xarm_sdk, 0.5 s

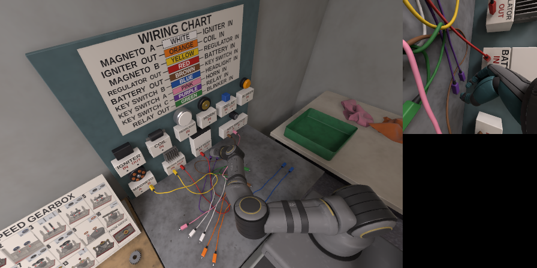R 609 -13 38, 35 -52 -78, 83 56 0, 7, tips 13 26 104, 13 53 105, 6 37 62. Base. Camera 125 401 800, 60 -40 -69, -62 -78 -8
arm.set_servo_cartesian([609.1, -13.3, 37.8, 179.8, 38.9, 124.1])
arm.set_gripper_position(70)
arm.move_thumb(12.9, 25.6, 103.8)
arm.move_index(13.4, 53.1, 104.5)
arm.move_middle(5.6, 36.5, 62.0)
base.move(0.0, 0.0, 0.0)

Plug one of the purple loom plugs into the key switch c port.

arm.set_servo_cartesian([609.7, -12.6, 13.0, 179.6, 38.4, 120.1])
arm.set_gripper_position(106)
arm.move_thumb(12.6, 23.2, 104.2)
arm.move_index(12.6, 55.2, 105.2)
arm.move_middle(4.6, 36.5, 62.3)
base.move(0.2, 0.0, 0.0)
